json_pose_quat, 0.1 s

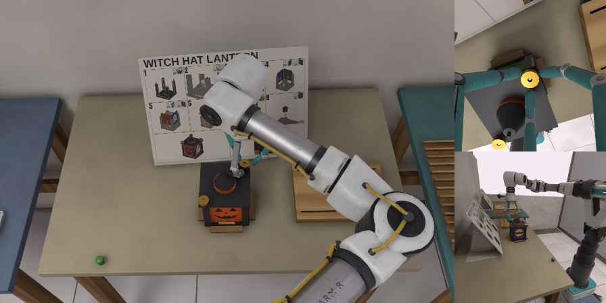R 578 -267 134, 0 0 -100, -78 -63 0, 30, tips 0 -21 199, 19 10 199, -19 11 199. Base. Camera 8 -271 1048, 55 4 -83, 1 -100 -4
{"arm": {"position": [0.578, -0.267, 0.134], "rotation": [0.002, 0.903, -0.430, -0.001], "gripper": 0.030, "thumb": [0.000, -0.021, 0.199], "index": [0.019, 0.010, 0.199], "middle": [-0.019, 0.011, 0.199]}, "base": [0.000, 0.000, 0.000]}

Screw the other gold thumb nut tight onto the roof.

{"arm": {"position": [0.577, -0.266, 0.134], "rotation": [0.002, 0.914, -0.406, -0.002], "middle": [-0.018, 0.010, 0.199]}}
